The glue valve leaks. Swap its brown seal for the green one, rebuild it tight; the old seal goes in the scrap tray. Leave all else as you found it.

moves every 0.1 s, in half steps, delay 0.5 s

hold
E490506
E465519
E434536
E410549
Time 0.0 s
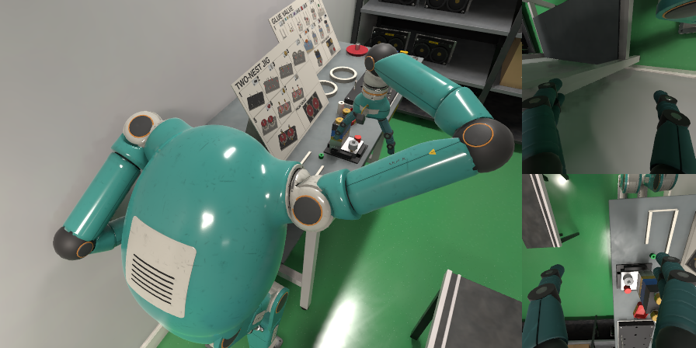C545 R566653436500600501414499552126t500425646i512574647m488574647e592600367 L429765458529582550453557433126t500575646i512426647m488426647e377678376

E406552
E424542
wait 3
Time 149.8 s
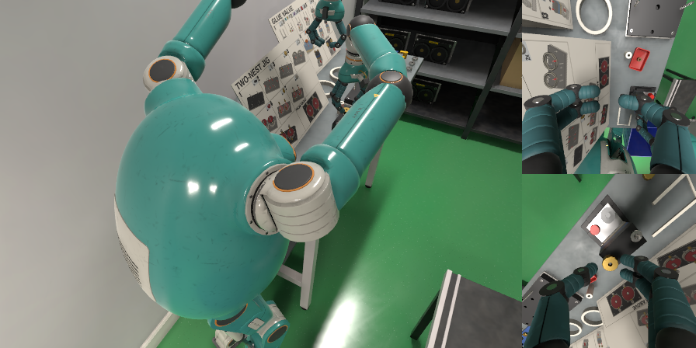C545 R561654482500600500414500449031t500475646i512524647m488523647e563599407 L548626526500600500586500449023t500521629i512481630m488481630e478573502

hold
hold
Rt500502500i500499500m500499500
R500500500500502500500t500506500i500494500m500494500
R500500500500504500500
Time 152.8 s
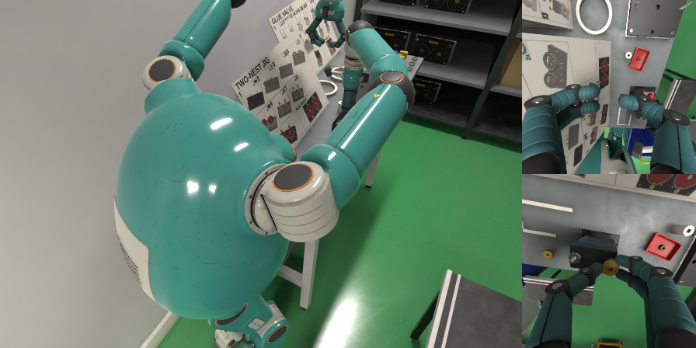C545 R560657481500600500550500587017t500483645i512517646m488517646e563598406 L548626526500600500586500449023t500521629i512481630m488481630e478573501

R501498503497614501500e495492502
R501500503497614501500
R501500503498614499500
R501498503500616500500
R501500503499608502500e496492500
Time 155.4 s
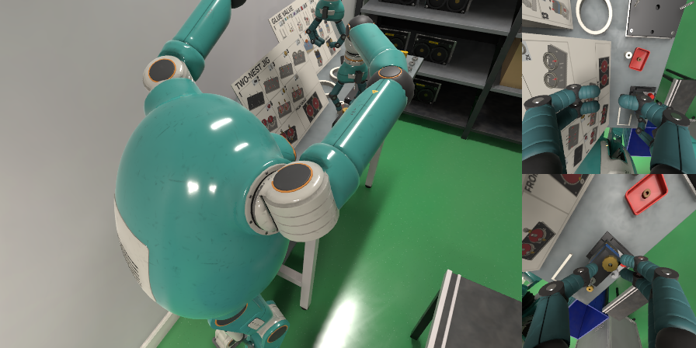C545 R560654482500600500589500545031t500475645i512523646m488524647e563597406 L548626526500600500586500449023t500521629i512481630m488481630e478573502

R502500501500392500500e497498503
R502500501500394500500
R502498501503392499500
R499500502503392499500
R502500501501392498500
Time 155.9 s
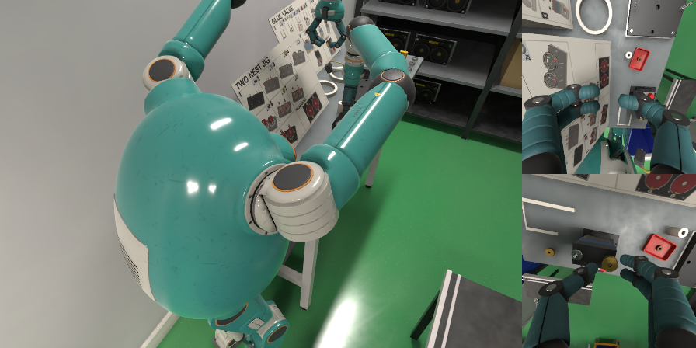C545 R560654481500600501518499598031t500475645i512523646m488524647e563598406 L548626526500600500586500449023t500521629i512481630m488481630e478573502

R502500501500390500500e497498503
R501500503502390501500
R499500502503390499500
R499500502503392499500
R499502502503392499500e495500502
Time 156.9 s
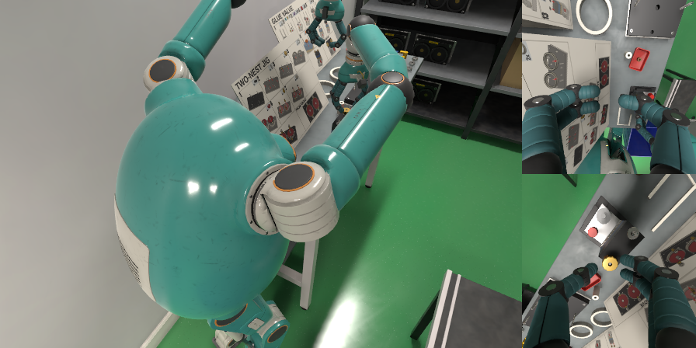C545 R561654482500600500405500470031t500475645i512523646m488524647e563599407 L548626526500600500586500449023t500521629i512481630m488481630e478573502

R498502499501478498500
hold
hold
Rt500504500i500496500m500495500
R502500501499504502500t500505500
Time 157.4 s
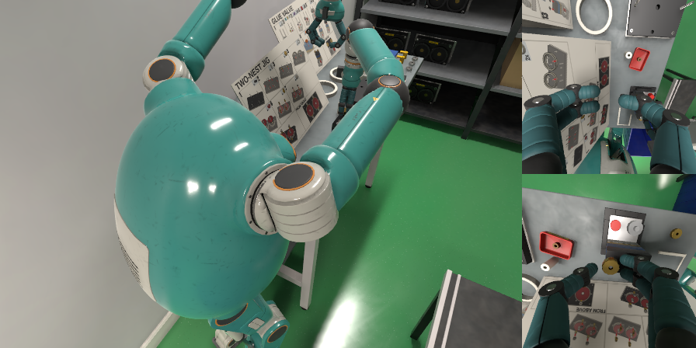C545 R561657482500600500475500403031t500475645i512523646m488524647e562602407 L548626526500600500586500449023t500521629i512481630m488481630e478573501

Ri500496500m500495500
R500500500500506500500t500505500i500495500m500495500
R498500499500516500500t500502499i500498499m500497499
R501500498500530500500t500511496i500492498m500491497
R503500499500564500500t500518492i500487495m500486494
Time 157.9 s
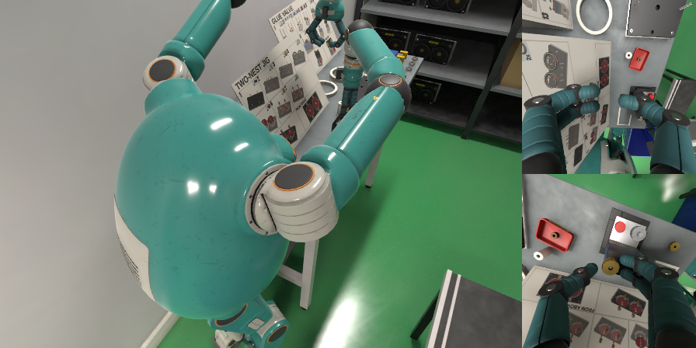C545 R560657482500600500485500401030t500476645i512523646m488523647e562601407 L548626526500600500586500449023t500521629i512481630m488481630e478573502

R502500501500596500500t500519491i500486494m500485494
R501500498497610501500t500519491i500485494m500484494
R501500498497614501500t500518493i500485495e498494499
R501500498498614499500i500486495
R501500498498614499500
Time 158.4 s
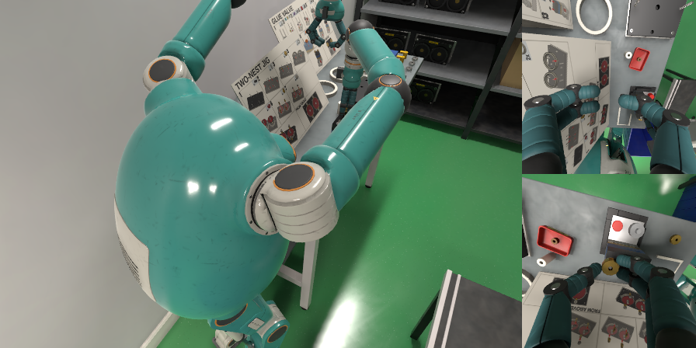C545 R560657482500600500471500404019t500482645i512518646m488517646e562601407 L548626526500600500586500449023t500521629i512481630m488481630e478573502

R498500499499616502500t500517493m500486495
R498500499499616502500t500515493i500488495m500487495e503494497
R498500499497614501500t500515494i500489496m500488496
R498500499497614501500t500514494m500489496
R498500499500614500500t500513495i500490497
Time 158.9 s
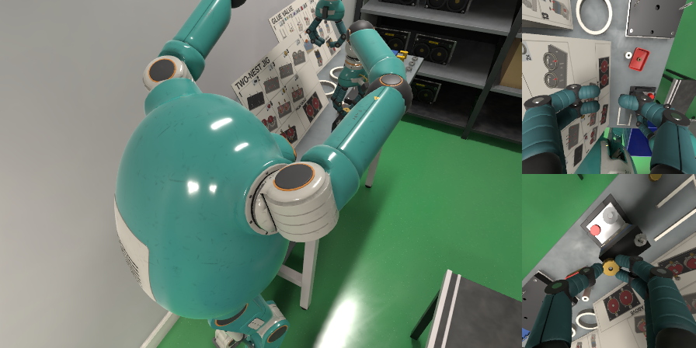C545 R561657482500600500404500472016t500484644i512517646m488516646e563600407 L548626526500600500586500449023t500521629i512481630m488481630e478573502

R498500499500614500500e501492498
R497500501497614501500t500512495i500491497m500490497
R497500501497612501500
R497500501499612502500t500512495
R499500502499614502500t500511495i500492497m500491497e503492499
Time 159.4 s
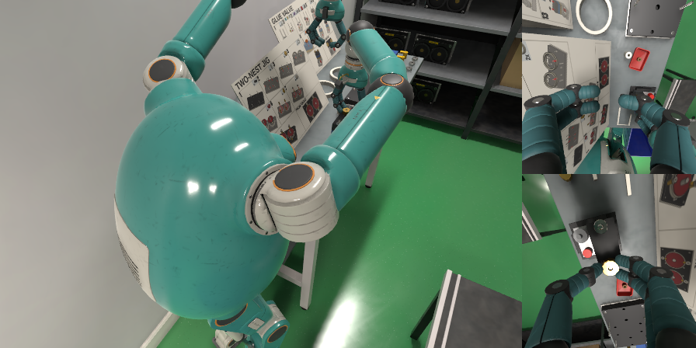C545 R561657481500600500431500572016t500483645i512517646m488516646e563600406 L548626526500600500586500449023t500521629i512481630m488481630e478573502

R499500502497616501500
R499500502498616499500
R499500502498614499500
R499500502499614502500t500513495i500491497m500490497e497494501
R499500502499614502500
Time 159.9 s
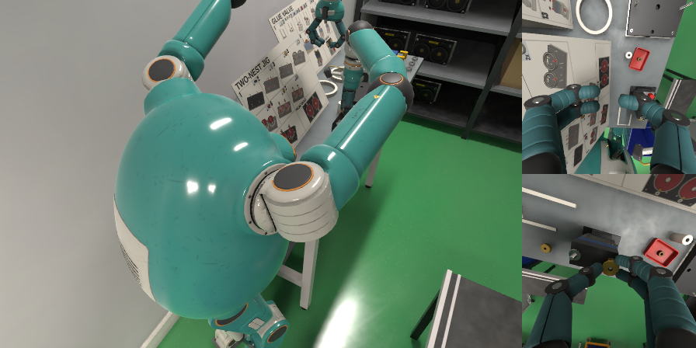C545 R560657481500600500530500595016t500483645i512517646m488516646e563599406 L548626526500600500586500449023t500521629i512481630m488481630e478573501

R499500502498614499500
R499500502497614501500
R501500503499614502500e497492501
R501500503499614502500t500512495
R501500503498608499500
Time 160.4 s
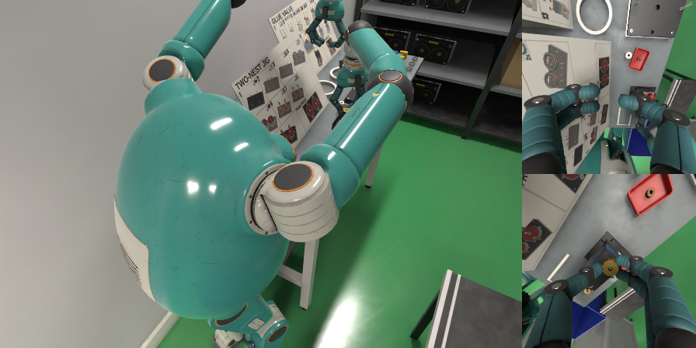C545 R560657482500600500600500507016t500483645i512516646m488516646e563597406 L548626526500600500586500449023t500521629i512481630m488481630e478573501

R500500500498566499500
R500500500500524500500
hold
hold
Rt500508497i500493498m500493498
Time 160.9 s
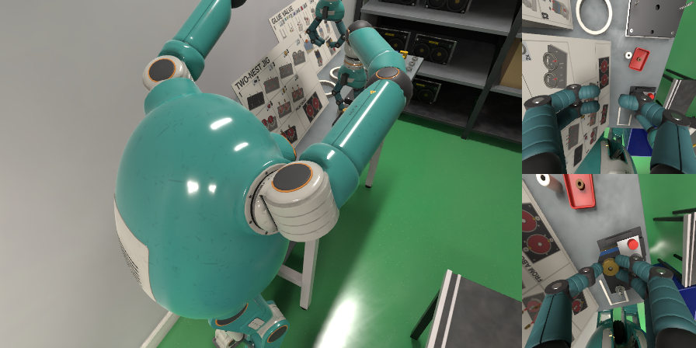C545 R560657482500600500554500416016t500483645i512517646m488517646e561597407 L548626525500600500586500449023t500521629i512481630m488481630e478573501

R499500502500494500500t500503499i500498499m500498499
R498494499500456500500t500499500i500501500m500501500
R498488499502414501500t500498500i500502500m500502500e503492499
R498484499502396501500t500497500i500503500m500503500
R500484500503392499500t500496500i500503500m500504500
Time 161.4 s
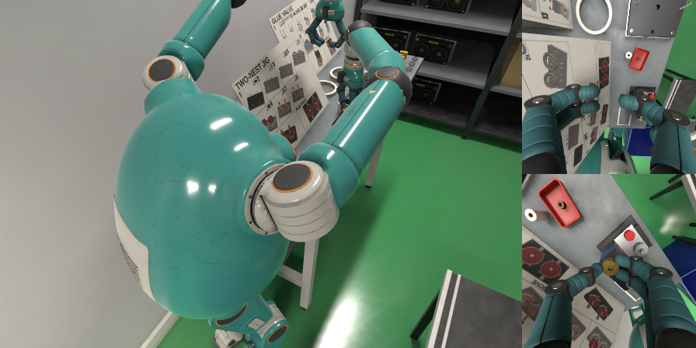C545 R560657482500600500536500407016t500483645i512517646m488516646e562597407 L548626526500600500586500449023t500521629i512481630m488481630e478573501

R499492497503392499500t500495500i500504500m500505500
R499500497501390498500
R501502498501390498500t500497500i500502500e502500501
R501500498502390501500
R501498498502392501500i500501500
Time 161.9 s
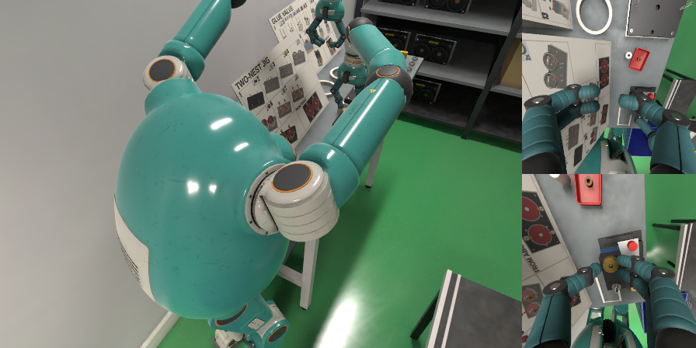C545 R560654482500600500589500455023t500480645i512520646m488520647e562596407 L548626526500600500586500449023t500521629i512481630m488481630e478573502

R501500498501392498500
R501500498501392498500e500500500
R503500499502392501500
R503500499502390501500
R503502499503390499500
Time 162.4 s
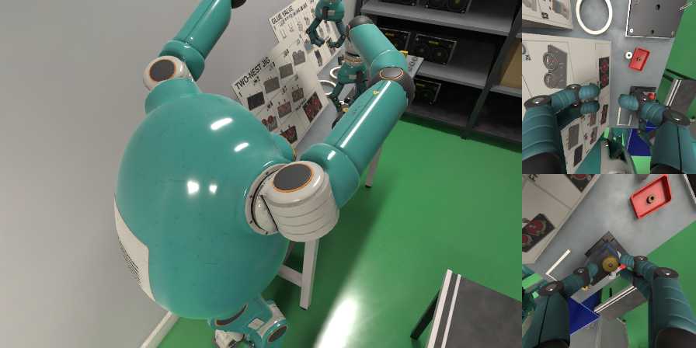C545 R560654482500600500589500545031t500475645i512523646m488524647e563596406 L548626526500600500586500449023t500521629i512481630m488481630e478574502

R502500501503392499500e497498501
R502500501501394498500
R501500503501394498500
R502504501500392500500
R502500501502392501500
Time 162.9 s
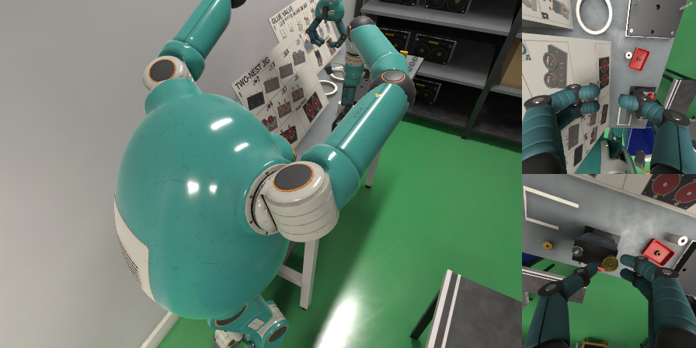C545 R560654481500600500507500600031t500475645i512524646m488524647e564598406 L548626526500600500586500449023t500521629i512481630m488481630e478574502

R501498503503392499500e500496500
R499500502503390499500
R499498502501390498500
R499500502501390498500
R499502502503392499500
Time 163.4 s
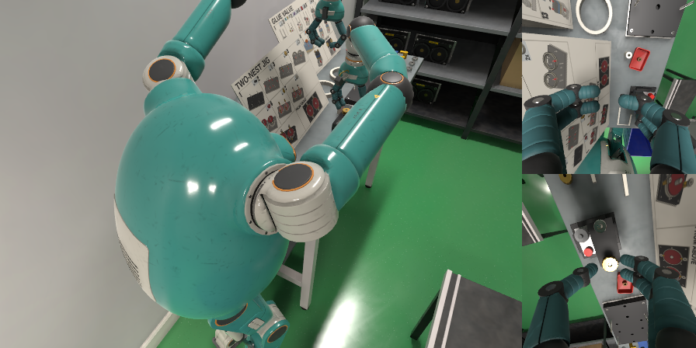C545 R561654482500600500419500558031t500475645i512524646m488524647e563599406 L548626526500600500586500449023t500521629i512481630m488481630e478574502

R500506500502392501500e500500500
R500510500500390500500
R499512502503390499500
R497514501503398499500
R500508500501438498500
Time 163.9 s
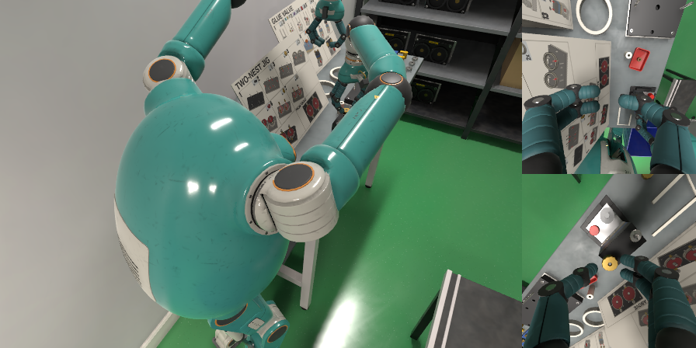C545 R561654482500600500408500460031t500475645i512524646m488524647e562599407 L548626526500600500586500449023t500521629i512481630m488481630e478573502

R500504500500478500500
hold
hold
R500498500500502500500t500503500i500496500m500495500
R500498500500504500500t500504500i500495500
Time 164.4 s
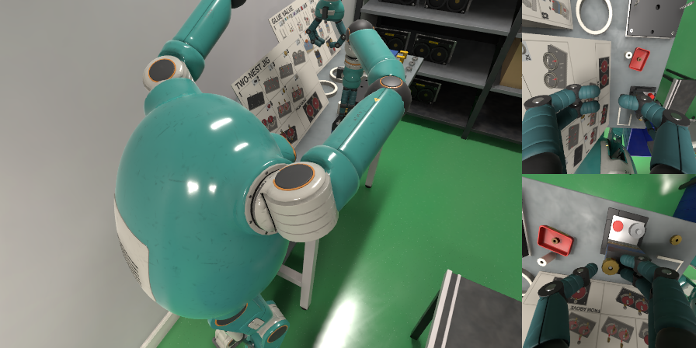C545 R560657482500600500483500401031t500475645i512524646m488524647e563602407 L548626526500600500586500449023t500521629i512481630m488481630e478573502

R500500500500504500500m500495500
R500500500500506500500t500504501i500495500m500495500
R500500500500514500500t500504501i500496500
R500500500500530500500t500499500i500499500m500499500
R502500501500564500500t500504498i500497499m500495498e500492500
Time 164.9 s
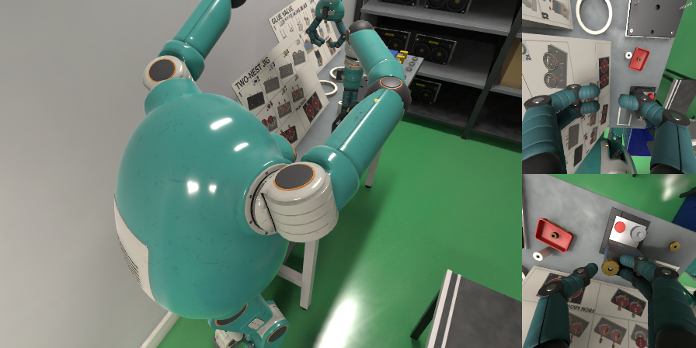C545 R560657482500600500484500401027t500477645i512521646m488521647e562602407 L548626526500600500586500449023t500521629i512481630m488481630e478573502

R502500501497598501500t500509496i500494498m500492497
R500500500497612501500t500512495i500491497m500490496
R500502500497614501500t500514494i500488495m500486495
R500500500500614500500e503494497
R500500500500614500500t500515494i500487495m500485494
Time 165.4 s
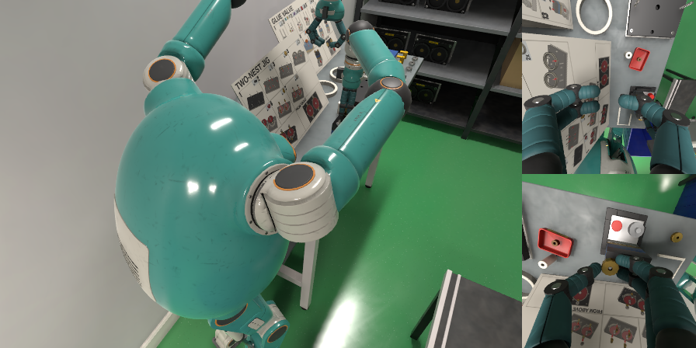C545 R560657482500600500465500406021t500480646i512518647m488518647e563602407 L548626526500600500586500449023t500521629i512481630m488481630e478573502

R500500500497614501500i500487495
R500500500497614501500
R500500500500616500500e505494498
R500500500500616500500
R500498500499616502500
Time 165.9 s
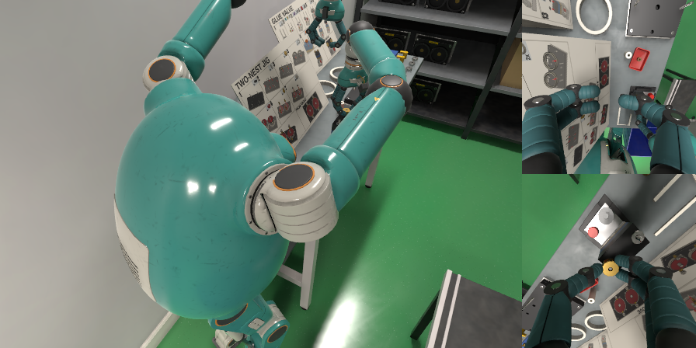C545 R561657482500600500401500483016t500483644i512516646m488517646e563601406 L548626525500600500586500449023t500521629i512481630m488481630e478573502

R500498500497614501500
R500500500497612501500e500492500
R500500500500612500500
R500498500500614500500
R500498500497614501500
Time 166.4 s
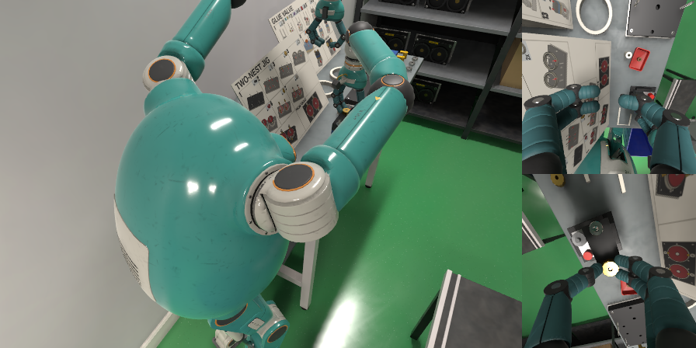C545 R560657481500600500439500579016t500483644i512516646m488516646e564600406 L548626525500600500586500449023t500521629i512481630m488481630e478573502

R499500502497614501500e495494502
R499500502497614501500
R500500500499616502500
R500500500500614500500i500489496m500487496
R499500502498614499500e495492502
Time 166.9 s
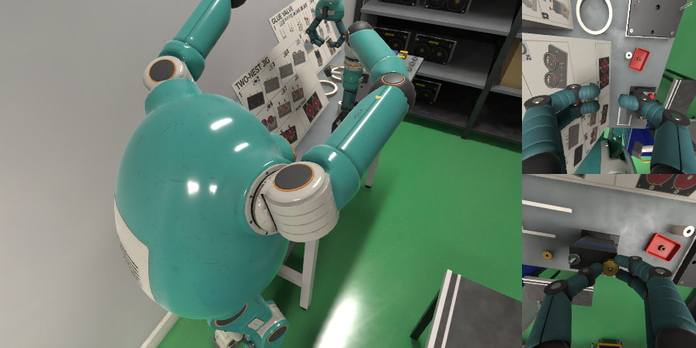C545 R560657481500600500541500591016t500483644i512515646m488516646e564599406 L548626526500600500586500449023t500521629i512481630m488481630e478573502

R499500502497614501500
R499500502499614502500
R499500502499614502500
R500500500497614501500t500514494i500490496e496490500
R500500500497608501500
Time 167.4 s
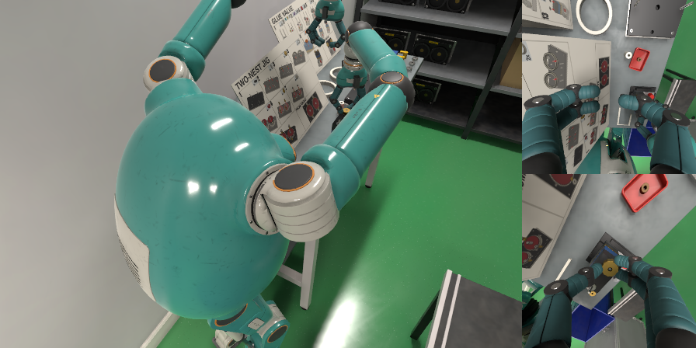C545 R560658482500600500600500507016t500483644i512515646m488516646e563599406 L548626526500600500586500449023t500521629i512481630m488481630e478573502

R499500502500566500500
R497500501500524500500t500513495i500490497m500488496
hold
hold
R497500501500500500500t500510497i500492498m500491497
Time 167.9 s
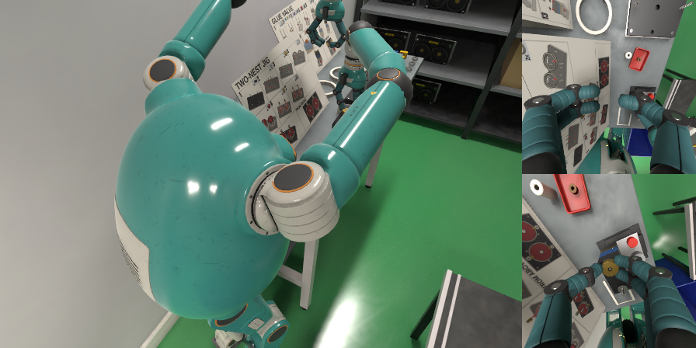C545 R560657482500600500546500411016t500483644i512516646m488516647e562597407 L548626526500600500586500449023t500521629i512481630m488481630e478573502

R498498499500494500500t500503499i500497499m500497499
R498494499502456501500t500499500i500501500m500501500
R497488501502414501500t500498500i500502500m500502500
R496484498503394499500t500497500i500503500m500503500
R498484499503390499500t500496500i500503500m500504500e501492498
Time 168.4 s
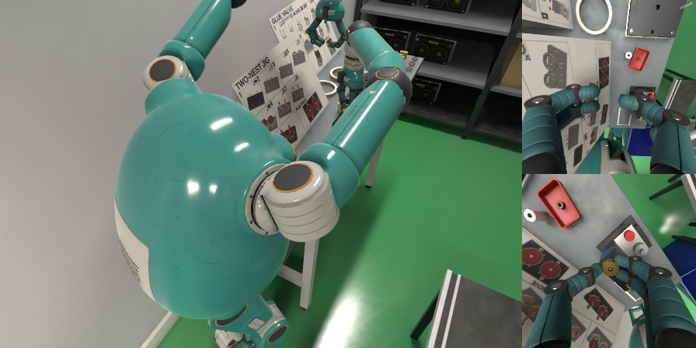C545 R560657482500600500535500406016t500483644i512516646m488516647e562597407 L548626526500600500586500449023t500521629i512481630m488481630e478573502

R501494498501390498500t500496500i500505500m500505500e500494500
R501500498501390498500t500497500
R501500498502392501500t500498501
R501498498502392501500t500498501
R501500498503390499500e501500498
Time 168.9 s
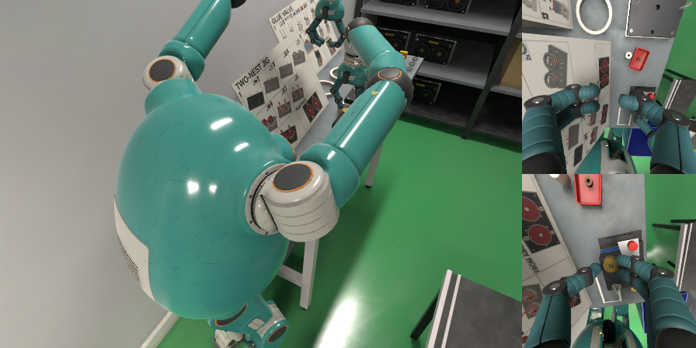C545 R560655482500600500589500455023t500479645i512519647m488520647e562596407 L548626525500600500586500449023t500521629i512481630m488481630e478573502

R501500498501390498500t500499500
R501500498501392498500
R501504498500392500500
R503500499502390501500
R502498501502390501500e503498499
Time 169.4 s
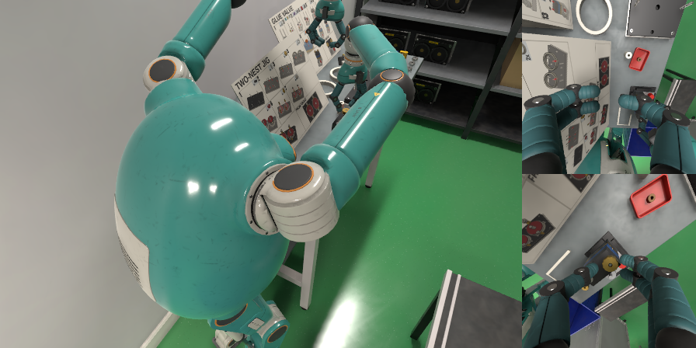C545 R560655482500600500584500554031t500476646i512523647m488524647e563597406 L548626526500600500586500449023t500521629i512481630m488481630e478573502

R502500501503392499500
R502500501503394499500
R503500499501394498500
R502500501501392498500e495498502
R501500503500390500500
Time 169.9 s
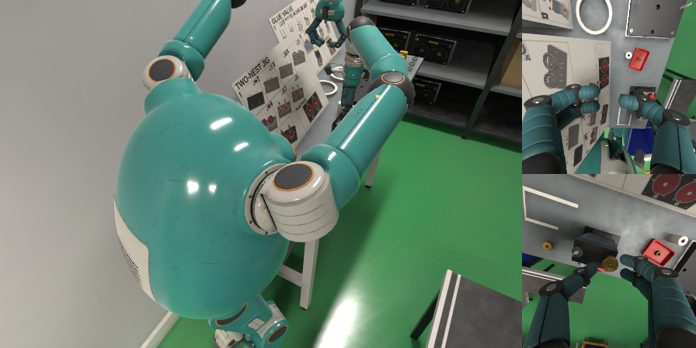C545 R560654481500600500507500600032t500475646i512523647m488524647e563599406 L548626526500600500586500449023t500521629i512481630m488481630e478573502

R501498503502390501500
R499502502503392499500
R502500501503392499500
R499500502501390498500e497496503
R499502502501390498500
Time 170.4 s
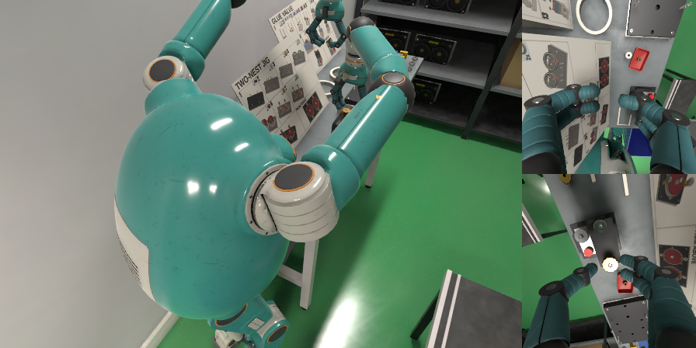C545 R561654482500600500419500558032t500475646i512523647m488524647e563599406 L548626526500600500586500449023t500521629i512481630m488481630e478573502

R499504502503392499500
R499510502502392501500
R499514502502392501500e497506501
R497514501501398498500e500504500
R500508500501436498500e500502500
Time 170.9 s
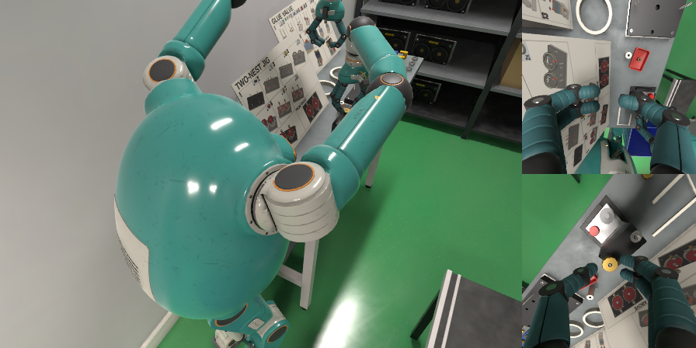C545 R561655482500600500408500460032t500475646i512523647m488524647e563600407 L548626526500600500586500449023t500521629i512481630m488481630e478573502

R500504500500478500500
hold
hold
Rt500504500i500496500m500495500
R500500500500502500500t500505500i500495500m500494500
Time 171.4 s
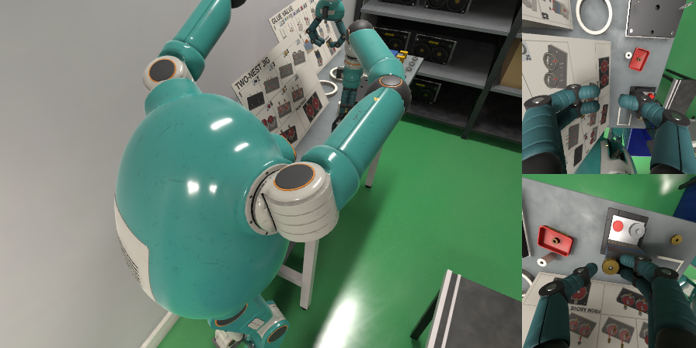C545 R560657482500600500481500402032t500475646i512523647m488524647e562601407 L548626526500600500586500449023t500521629i512481630m488481630e478573502

R500500500500504500500t500505500i500495500
R501500498500506500500t500503499i500497499m500497499
R501500498500516500500t500511496i500492497m500491497
R500500500500530500500t500518493i500486495m500486495
R502500501500564500500t500511496i500492498m500490497
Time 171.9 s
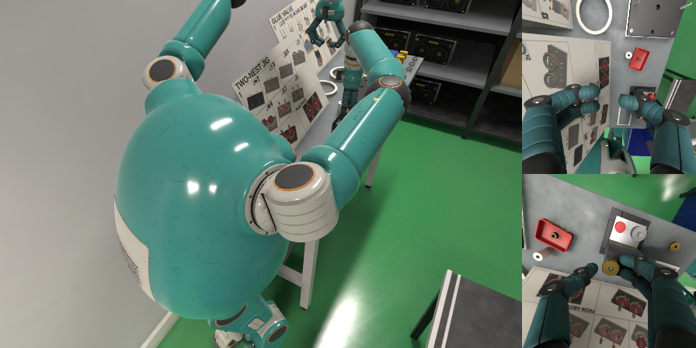C545 R560657482500600500484500401026t500478646i512521647m488521647e562601407 L548626526500600500586500449023t500521629i512481630m488481630e478573502

R502498501499598502500
R501498498497612501500t500508497m500492497e500496500
R501500498497614501500
R501500498498614499500t500508497i500494498
R501498498498614499500t500507498i500495498m500493498e501494498
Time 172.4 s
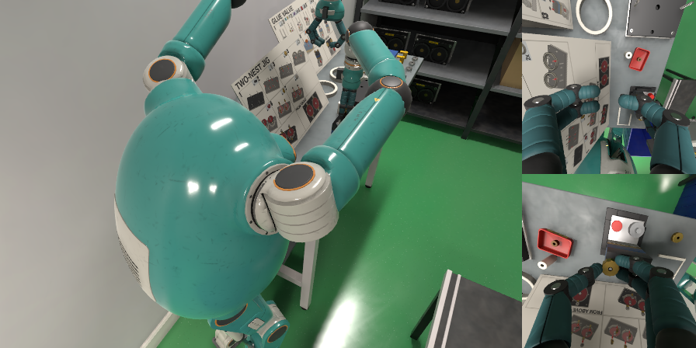C545 R561658482500600500457500410016t500483644i512516646m488517646e563602407 L548626526500600500586500449023t500521629i512481630m488481630e478573502

R501500498499616502500t500506498m500494498
R501500498499616502500
R499500497497616501500t500506498i500496499
R498500499497616501500m500495498e498492499
R498500499498616499500t500505498
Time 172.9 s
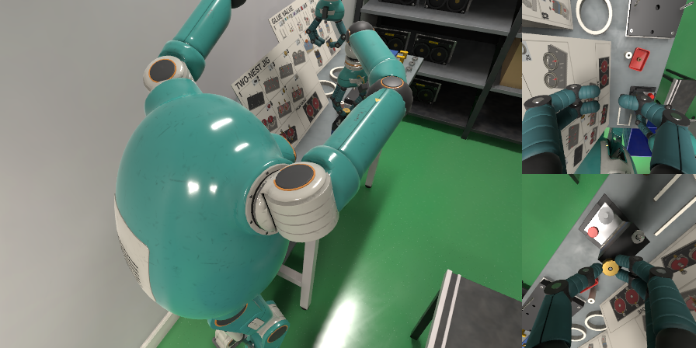C545 R561658482500600500401500483017t500483645i512517646m488517646e563602407 L548626526500600500586500449023t500521629i512481630m488481630e478573502

R498498499498614499500
R498500499499614502500
R498500499499614502500
R497500501499614502500t500506498e498492499
R497500501497614501500
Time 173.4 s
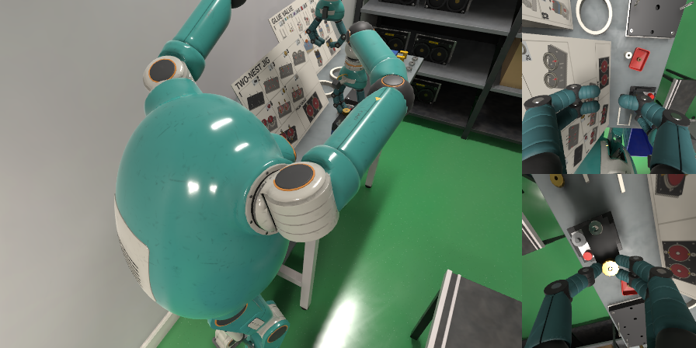C545 R561658481500600500440500580018t500482645i512517646m488517646e564601406 L548626526500600500586500449023t500521629i512481630m488481630e478573502

R497498501498614499500t500507498m500494499
R497500501498606499500i500495498
R499498502500566500500m500494498
R500500500500524500500
Rt500505498i500497499m500495498
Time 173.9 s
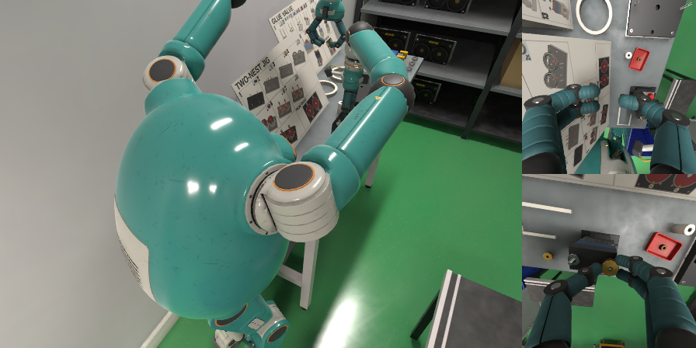C545 R560658481500600500542500591018t500482645i512517646m488517646e564600406 L548626526500600500586500449023t500521629i512481630m488481630e478573502

Rm500496499
Rt500508497i500495498m500494498
R500500500499502502500t500519492i500486495m500485495
Rt500530484i500477490m500476489
R500498500500504500500t500532481i500474488m500473487
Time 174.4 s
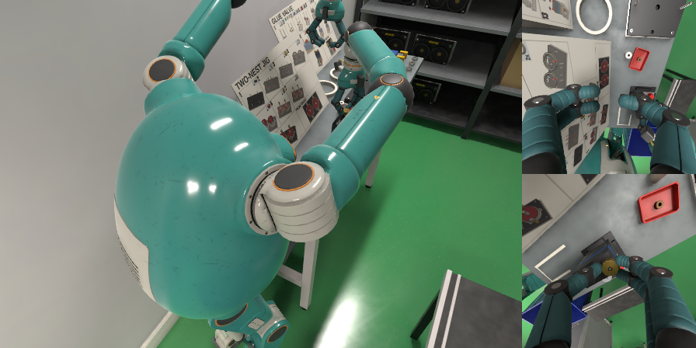C545 R560658482500600500587500549017t500482645i512516646m488517646e563600406 L548626526500600500586500449023t500521629i512481630m488481630e478573502

R499498502500508500500t500533480m500473487
R499498502500526500500t500532481i500474488
R499498502500548500500e500490500
R499498502500562500500
R499498502500564500500
R499498502500560500500
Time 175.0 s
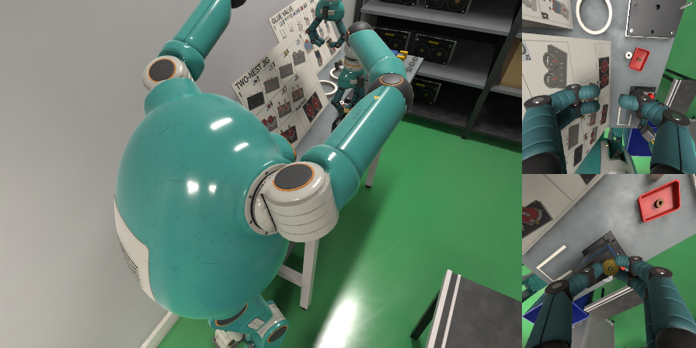C545 R560658481500600500588500547014t500484644i512516646m488515646e563600406 L548626526500600500586500449023t500521629i512481630m488481630e478573502

R501498503499550502500
R501498503499530502500
hold
hold
hold
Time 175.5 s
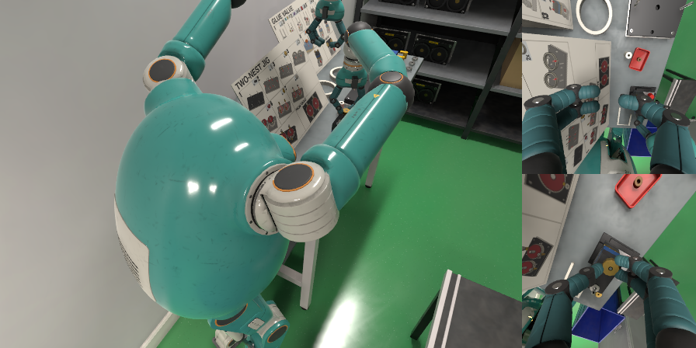C545 R560658482500600500600500500014t500484644i512516646m488515646e563599406 L548626526500600500586500449023t500521629i512481630m488481630e478573502

hold
hold
R499498502500528500500
R501498503500556500500
R501498503500566500500e497492501
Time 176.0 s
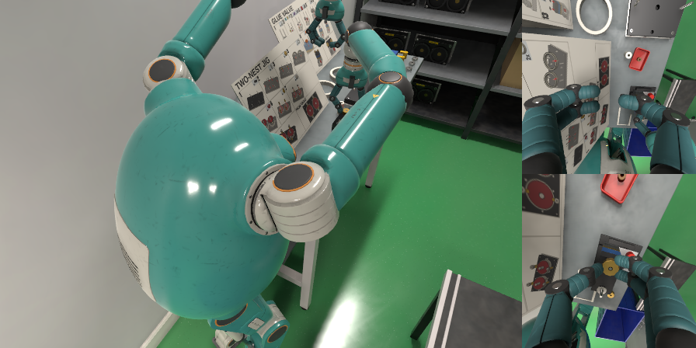C545 R560658482500600500598500481014t500484644i512516646m488515646e563599407 L548626526500600500586500449023t500521629i512481630m488481630e478573502

R501498503500566500500
R501498503499560502500
R501498503499552502500
R502498501500530500500
R500498500500510500500
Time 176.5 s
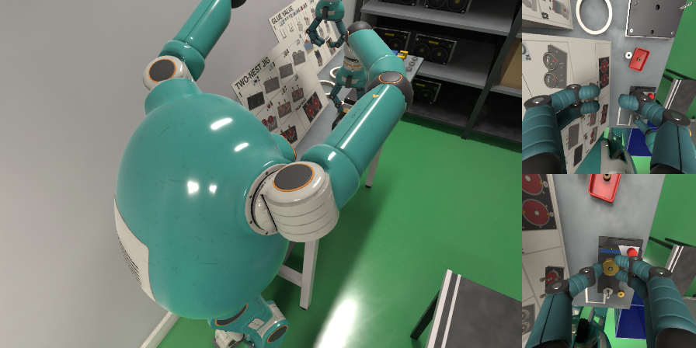C545 R560658482500600500587500450014t500484644i512516646m488515646e563598407 L548626526500600500586500449023t500521629i512481630m488481630e478573502

hold
hold
hold
hold
R500496500500502500500
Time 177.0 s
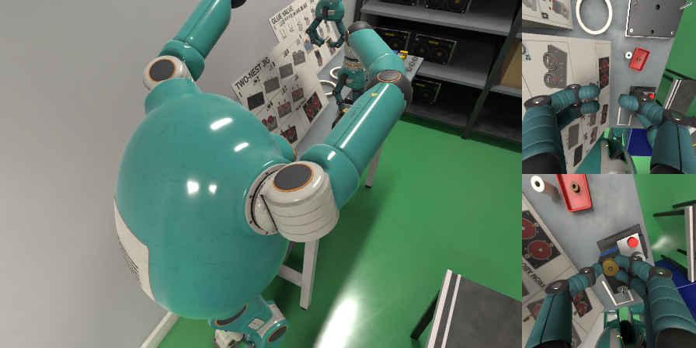C545 R560658482500600500564500423014t500484644i512516646m488515646e562598407 L548626526500600500586500449023t500521629i512481630m488481630e478573502

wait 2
R502496501500514500500
R502496501500528500500i500473487m500474488
R502496501500534500500
R500496500500534500500
R500496500500532500500
R500498500500526500500
